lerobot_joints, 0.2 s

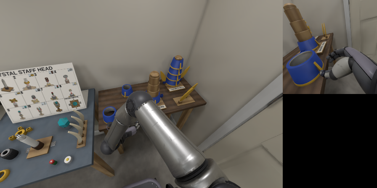R joints 102 -15 35 99 77 99 63, 459 -52 44, 87 -24 -44, -26 -97 0, 34, tips 12 16 105, 20 63 105, 5 62 105, -9 34 55. Torso joints 714. Base. Head -15 46. Camera 129 -21 628, 67 -18 -72, -26 -97 0
{"j1.pos": 101.8, "j2.pos": -14.7, "j3.pos": 34.7, "j4.pos": 99.1, "j5.pos": 77.1, "j6.pos": 99.1, "j7.pos": 62.7, "grip.pos": 42, "thumb_x.pos": 12.4, "thumb_y.pos": 15.8, "thumb_z.pos": 104.6, "index_x.pos": 20.0, "index_y.pos": 62.8, "index_z.pos": 105.1, "middle_x.pos": 5.3, "middle_y.pos": 62.2, "middle_z.pos": 105.0, "ring_x.pos": -8.6, "ring_y.pos": 34.1, "ring_z.pos": 55.1, "t1.pos": 713.7, "forward.pos": 0.0, "left.pos": 0.0, "turn_left.pos": 0.0, "pan.pos": -15.0, "tilt.pos": 46.0}

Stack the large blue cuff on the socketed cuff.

{"j1.pos": 98.8, "j2.pos": -15.2, "j3.pos": 32.8, "j4.pos": 93.8, "j5.pos": 76.1, "j6.pos": 97.6, "j7.pos": 60.7, "grip.pos": 42, "thumb_x.pos": 12.4, "thumb_y.pos": 15.0, "thumb_z.pos": 103.9, "index_x.pos": 20.0, "index_y.pos": 62.9, "index_z.pos": 105.0, "middle_x.pos": 5.3, "middle_y.pos": 62.3, "middle_z.pos": 105.0, "ring_x.pos": -8.6, "ring_y.pos": 33.9, "ring_z.pos": 54.6, "t1.pos": 713.7, "forward.pos": 0.0, "left.pos": 0.0, "turn_left.pos": 0.0, "pan.pos": -15.0, "tilt.pos": 46.0}
